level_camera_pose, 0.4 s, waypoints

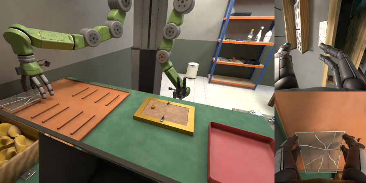R -483 301 580, 0 100 0, 91 0 -41, 121, tips 18 -69 147, 18 68 147, -18 68 147, -18 -69 147. L 253 349 702, -48 -34 -81, -17 94 -30, 73, tips 18 4 145, 18 -85 142, -18 -90 139, -18 2 145. Base. Camera 340, 1 45 90, 100 -2 0
R379575395500600500591500459121t500500500i500500500m500500500r500500500 L563587425452466419483594470073t500500500i500500500m500500500r500500500 B500500500

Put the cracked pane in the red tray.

R397567392499600496591499458106t500524504i500463504m500463504r500538504 L563587426452466419483594470073m500499501r500499499
